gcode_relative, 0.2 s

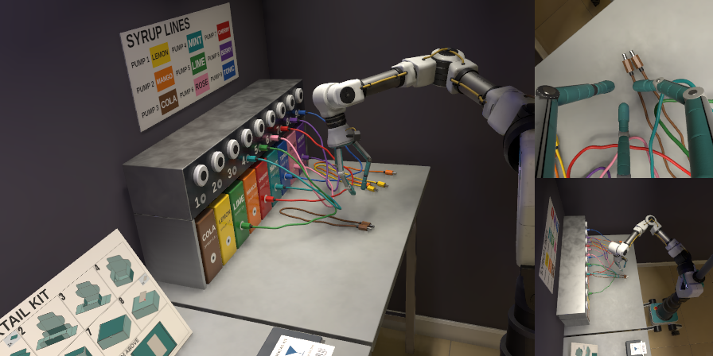R 497 -270 996, -26 7 -96, 89 41 -21, 29, tips 0 -21 199, 18 10 200, -18 10 200. Base. Camera 128 1101 1681, 40 -82 -41, -91 -39 -10

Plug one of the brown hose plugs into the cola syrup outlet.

G91 G1 X0.1 Y3.8 Z-16.8 A-5.3 B3.5 C-14.8 S29.1
